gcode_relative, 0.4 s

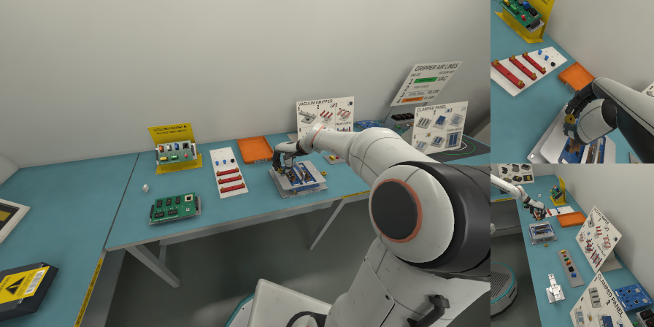R 623 195 103, 0 0 -100, 74 67 0, 20, tips 21 45 176, 33 86 177, 9 88 178, -14 61 80, -31 60 72. Base. Head 18 42. Camera 21 183 667, 70 23 -67, 31 -95 0

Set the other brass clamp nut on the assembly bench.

G91 G1 X-11.7 Y32.5 Z4.1 A0.0 B0.1 C-14.4 S5.1
M100 (thumb) 0.0 6.2 -2.4
M100 (index) 0.1 -2.8 -1.0
M100 (middle) 0.3 -2.8 -1.8
